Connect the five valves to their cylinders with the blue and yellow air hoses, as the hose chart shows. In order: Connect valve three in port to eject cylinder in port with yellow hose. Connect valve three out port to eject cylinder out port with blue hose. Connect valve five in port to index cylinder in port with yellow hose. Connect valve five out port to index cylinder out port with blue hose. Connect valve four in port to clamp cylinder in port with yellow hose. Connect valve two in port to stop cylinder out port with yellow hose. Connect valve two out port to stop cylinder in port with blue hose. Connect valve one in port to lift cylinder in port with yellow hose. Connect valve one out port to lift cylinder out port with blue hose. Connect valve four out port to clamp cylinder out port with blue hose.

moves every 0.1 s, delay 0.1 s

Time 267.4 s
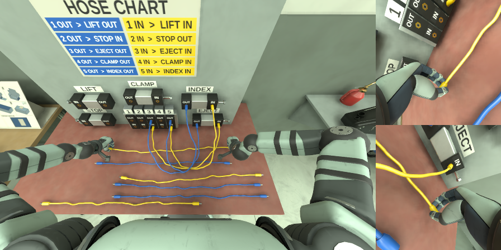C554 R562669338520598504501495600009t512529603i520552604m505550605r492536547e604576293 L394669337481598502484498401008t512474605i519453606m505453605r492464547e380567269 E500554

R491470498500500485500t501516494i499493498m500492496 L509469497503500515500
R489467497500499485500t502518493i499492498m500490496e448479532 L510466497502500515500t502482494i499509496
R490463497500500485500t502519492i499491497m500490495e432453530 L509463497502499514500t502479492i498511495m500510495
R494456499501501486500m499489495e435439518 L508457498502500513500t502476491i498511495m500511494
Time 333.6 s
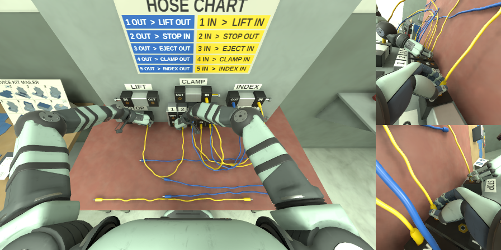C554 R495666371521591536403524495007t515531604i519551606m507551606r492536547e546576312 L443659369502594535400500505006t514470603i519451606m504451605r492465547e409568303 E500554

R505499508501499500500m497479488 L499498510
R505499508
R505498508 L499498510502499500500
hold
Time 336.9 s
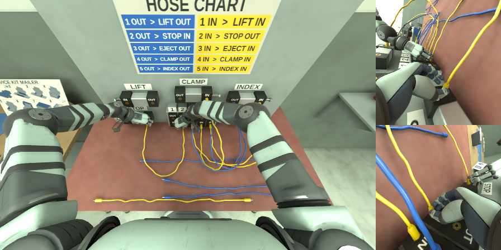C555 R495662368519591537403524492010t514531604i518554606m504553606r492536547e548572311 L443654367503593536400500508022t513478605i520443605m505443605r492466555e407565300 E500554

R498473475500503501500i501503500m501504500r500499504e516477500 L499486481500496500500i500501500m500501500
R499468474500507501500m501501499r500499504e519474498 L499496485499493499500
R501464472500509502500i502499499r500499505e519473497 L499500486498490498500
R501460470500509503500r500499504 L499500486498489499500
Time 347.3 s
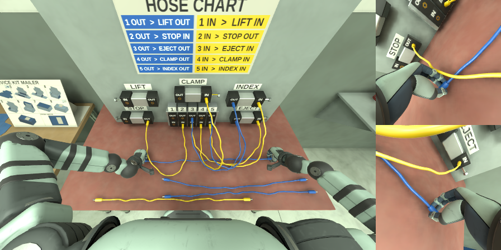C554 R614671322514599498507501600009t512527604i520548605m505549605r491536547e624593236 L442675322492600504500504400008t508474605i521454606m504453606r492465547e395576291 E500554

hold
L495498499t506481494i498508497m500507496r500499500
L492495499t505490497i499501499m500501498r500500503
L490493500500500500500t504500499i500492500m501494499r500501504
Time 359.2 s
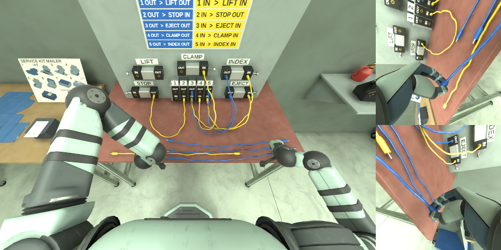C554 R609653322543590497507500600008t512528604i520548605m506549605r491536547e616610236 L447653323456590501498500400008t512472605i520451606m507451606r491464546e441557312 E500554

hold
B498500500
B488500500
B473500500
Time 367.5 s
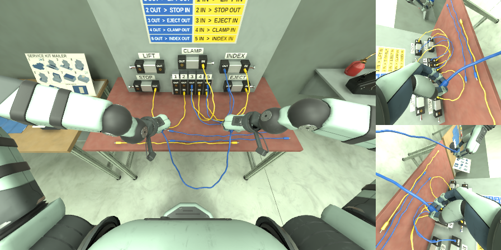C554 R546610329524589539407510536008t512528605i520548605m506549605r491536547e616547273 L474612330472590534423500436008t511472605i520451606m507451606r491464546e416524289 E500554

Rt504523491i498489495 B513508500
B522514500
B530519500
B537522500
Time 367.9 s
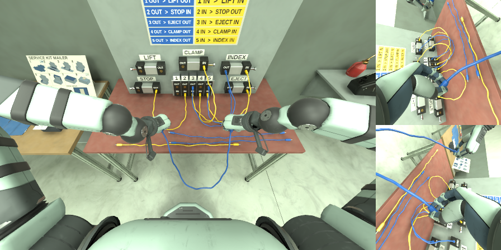C554 R545609330524589539407509536008t512528605i520548605m506549605r491536547e614547276 L474612331472589534423500436008t511472605i520451606m507451606r491464546e414525291 E500554

B542526500
B547529500
B550531499
B552532499
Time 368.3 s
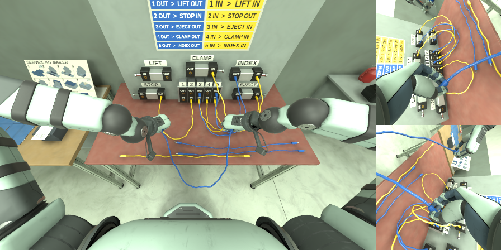C554 R546610330524589539407510536008t512528605i521548605m506549605r491536547e615547274 L474612331472590534423500436008t511472605i520451606m507451606r491464546e415525289 E500554

B552532500
B551531500
Lt505476490m497514493 B549530500
B545528500
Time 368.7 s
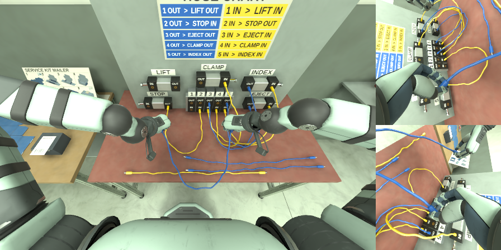C554 R546610329524589539407510536008t512528605i521548605m506549605r491536547e616547273 L474612330472590534423500436008t511472605i520451606m507451606r491464546e416524288 E500554

B540525500
L501498497500500500500 B533521500
L501498497t503475490i498512495m502511494 B527516500
B519511500
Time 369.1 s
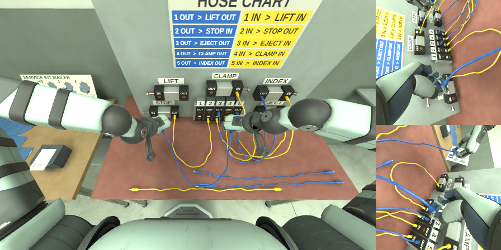C555 R546610329525589538407510536008t512528605i521548605m506549605r491536547e616547272 L474612330472590534423500436008t513472605i519451606m502453605r491464546e416524287 E500554

B511507500
hold
Lt501475490
hold
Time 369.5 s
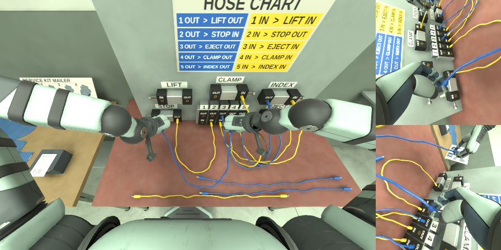C555 R546610328525589538407510536008t512528605i521548605m506549605r491536547e616547272 L474612329472590534423500436008t513472605i519451606m504452605r491464546e416524287 E500554

hold
hold
hold
hold
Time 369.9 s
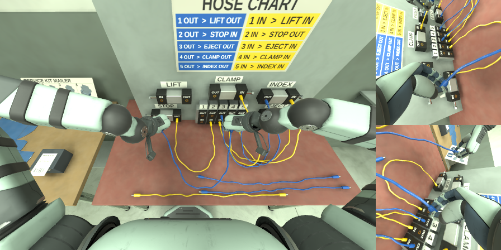C554 R546610329524589539407510536008t512528605i521548605m506549605r491536547e615547274 L474612330472590534423500436008t511472605i519451605m504452606r491464546e415525289 E500554

hold
hold
hold
hold
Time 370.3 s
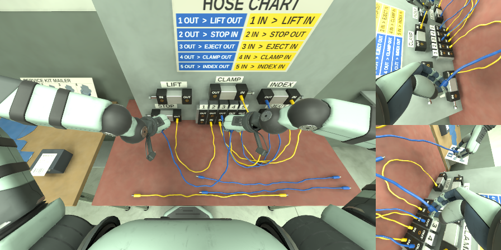C554 R546610329524589539407510536008t512528605i521548605m506549605r491536547e616547273 L474612330472590534423500436008t511472605i519451605m504452606r491464546e415524289 E500554

hold
hold
Lt501475489
R499503498500499500500 L497503498500502500500
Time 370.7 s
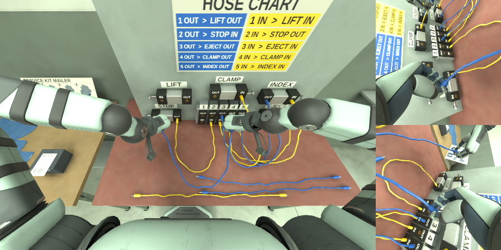C554 R546610329524589539407510536008t512528605i521548605m506549605r491536547e616547273 L474612330472590534423500436008t511472605i519451605m504452606r491464546e415524289 E500554

R497509499500497500500 L493511499500506500500
R495515499500495500500 L488519500500510500500
R494521499500494499500 L483526500500514500500
R493525500500493499500 L481530500500517500500
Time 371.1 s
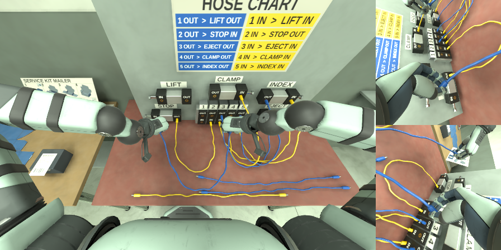C554 R545614329523589539406510532008t512528605i521548605m506549605r491536547e615549274 L471617331475590536418499443008t509472604i519451605m504451606r491464546e407531289 E500554

R492526500499492500500 L480533501500518500500
R493527501499492500500 L481533503500518500500
R495527504500492500500 L481532505500519500500
R495528511500491500500 L481532511500519500500
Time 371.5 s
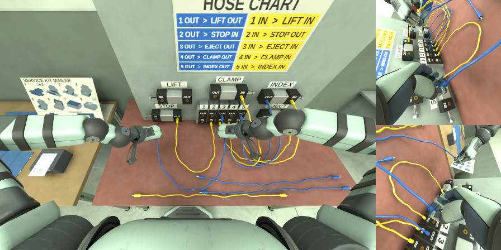C554 R542625330519589541403511521008t512528605i521548605m506549605r491536547e615554278 L464631332485590541406500467008t509471604i519451605m504451606r491464546e392550283 E500554

R495528519500491500500 L482533518500519500500
R495528528498493500500 L484534526498517500500
R496529536495494500500e478514527 L486533534495514499500
R497528539491496500500e472515530 L491530538492509499500t504476490i499512495m500514493
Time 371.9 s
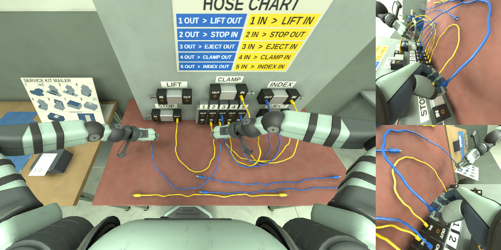C554 R540640341514590541401512507008t512528605i521548605m506549605r491536547e608561290 L455648342498591541400500497008t509471604i519451605m504451606r491464546e393560288 E500554

R499524539488498501500 L497526538488504500500
R501517533488500500500 L501517533488501500500
R502507526491500500500 L501506526491499500500
R501500515495500500500 L500499516495499501500
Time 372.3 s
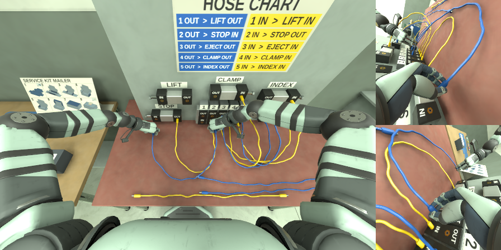C555 R539650355512596527401512502008t512528605i521548605m506549605r491536547e597565298 L454659355501596527400501503008t509472604i520452605m503451606r491464546e404565298 E500554

R500498504
L500498499
R500498499501501500500
hold
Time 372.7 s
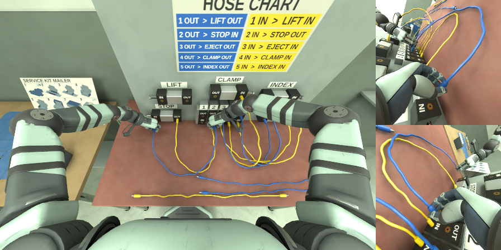C554 R539650359512597522401512502008t512528605i521548605m506549605r491536547e593565301 L454659360500597522400500502008t509472604i520452605m503451606r491464546e408566301 E500554

hold
Li497513495m501515493
hold
R501499498 L501499498t504479492i497511495m502513493
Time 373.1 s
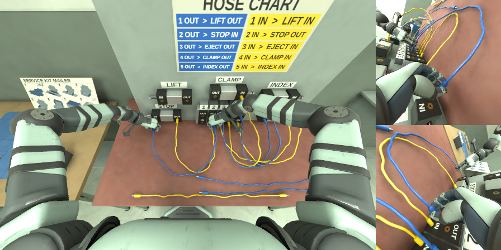C554 R539650359512597523401512503008t512528605i521548605m506549605r491536547e593565301 L454659360500597522400500502008t509472604i520452605m503451606r491464546e408566301 E500554

Lt503482494i498509497m503511495
R501500498 L501499499m502510495
Lt503481493i499508497m500508496
hold
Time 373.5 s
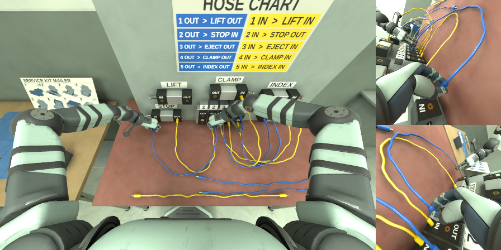C554 R540650359512597523401512503008t512528605i521548605m506549605r491536547e593565301 L454659360500597523400500502008t510473605i519452605m506452606r491464546e408566301 E500554

hold
hold
hold
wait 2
R500499508501501500500 L499499507500498500500
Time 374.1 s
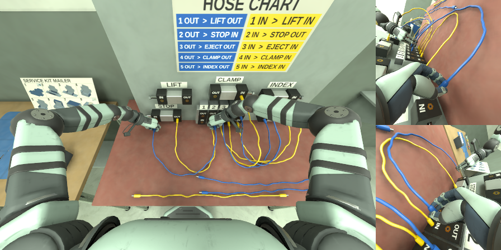C554 R540650359512597523401512503008t512528605i521548605m506549605r491536547e593565301 L454659360500597523400500502008t510472605i519452605m506451606r491464546e408566301 E500554

R499499516501503500500t505523490i498490496m499491496 L498499514500496500500
R498500519501504500500 L498499518499496500500
R498500520502503500500 L498499519499496500500
R499500518 L499499516
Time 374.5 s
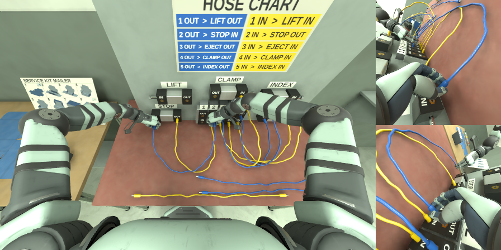C554 R539650365513596523401512506008t513528605i521548605m505549605r491536547e589566303 L454659366499598522400500498008t510472605i519452605m506451606r491464546e411568303 E500554

R500499513501501500500 L500499512
R500499507 L501500507
R499500502 L502500502
R500500500
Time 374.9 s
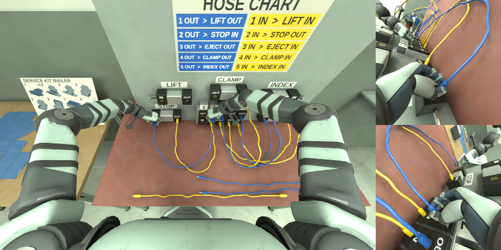C554 R539650372514596525401512508008t513528604i522549605m505549605r491536547e584568305 L453659372499598521400500496008t510472605i519452605m506451606r491464546e416571305 E500554

hold
hold
Rt503522491 Lt504481494
R500499499
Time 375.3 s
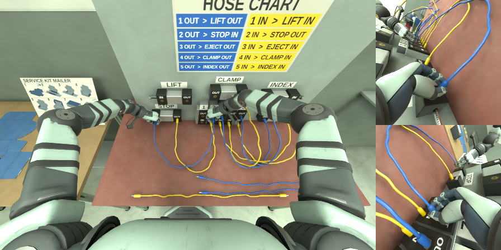C554 R539651372514596525401512508008t513528604i522549605m505549605r491536547e584568305 L454659372499598521400500496008t510472605i519452605m506451606r491464546e416571305 E500554

R499500500501498500500 L500500499500499500500
R499502500501496500500 L500501500
R499502500 L501501500
R499501501 L502500501
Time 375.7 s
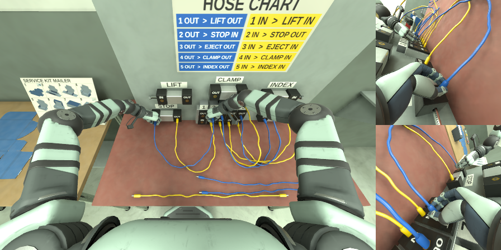C554 R539651373513596526401512505008t513528604i522549605m505549605r491536547e583568306 L454660372499598521400500495008t511472605i519451605m506451606r491464546e416572306 E500554

R500500501 L501500501
R501500501 L501499500
L500499500
hold
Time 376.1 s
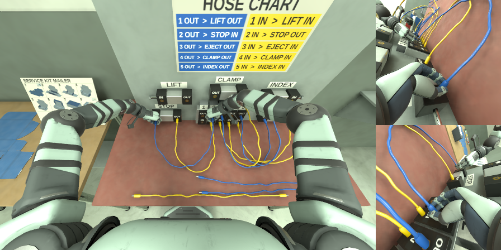C554 R538652374513596526401512505008t514528604i522549605m505549605r491536547e582569306 L454660373499598521400500495008t511472605i519451605m506451606r491464546e417572306 E500554

hold
hold
R500499499501500500500 Lt504480492i498510496m498510495
R500497499504498500500t502527488i496486494m499489495 L500498500502501500500t504476490i498512495m498512494
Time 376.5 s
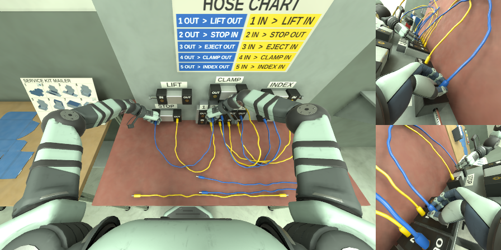C554 R538652374513596526401512505008t514528604i522549605m505549605r491536547e582569307 L454660373499598521400500495008t511472605i519451605m506451606r491464546e417572306 E500554

R500496500507496500500t502528487m499488494 L499497501503503500500
R500496501506497500500i496485494 L499497501503502500500t504475489i498513494m499514493
R500495503 L499497502503501500500t504472487i498515493m499515492
R500495504502500500500 L499498504504500499500t505469485i498516493m498516492
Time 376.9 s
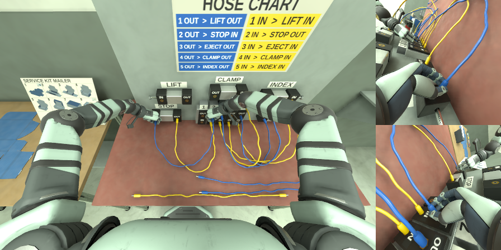C554 R539651374512594533401512502008t514528604i523548605m505549605r491536547e584568306 L454659374499597524400500498008t512472605i519451605m506451606r491464546e417572306 E500554

R499496505502500500500 L499498505504500499500m497515492
R499497506 L499498504504500500500i495516493m495514493
R500498506 L500498505
R500498506 L499498506503499500500i494517492m501518490
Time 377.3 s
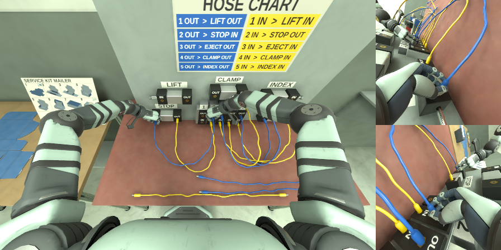C554 R539650376512593534401512502007t515528604i524548605m505548605r491536547e584568307 L454659375500596529400500498007t513471605i521451605m502451606r491464546e416573307 E500554

L499499505
R500499504502500500500 L498499504500500500500t502470485i496517492m501517491
R500499502 L499499502498500500500m499515492
Li499516493
